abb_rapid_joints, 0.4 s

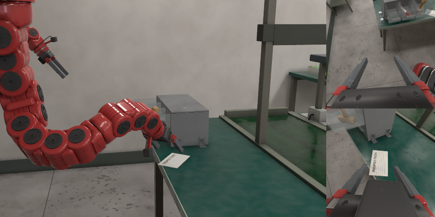R joints 46 4 27 29 84 -25 -27, 519 -429 832, 74 10 -67, 14 -99 0, 80. L joints 73 24 -32 12 20 -37 125, 685 280 1011, 40 -49 -77, -78 -63 -1, 80. Torso joints 628. Camera -453 -1054 1265, 81 54 -24, 56 -83 0
T_ROB_R: MoveAbsJ [45.7,4.3,26.6,29.2,84.1,-24.8,-27.3], vmax, fine, tool0;
T_ROB_R: g_MoveTo 80.0;
T_ROB_L: MoveAbsJ [73.0,23.9,-31.6,12.4,19.9,-37.0,125.5], vmax, fine, tool0;
T_ROB_L: g_MoveTo 80.0;
Set_torso [628.0];

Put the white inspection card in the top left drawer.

T_ROB_R: MoveAbsJ [46.0,4.4,26.6,29.4,84.2,-25.0,-26.8], vmax, fine, tool0;
T_ROB_L: MoveAbsJ [72.6,24.1,-31.3,12.4,20.8,-37.1,126.0], vmax, fine, tool0;
Set_torso [581.8];
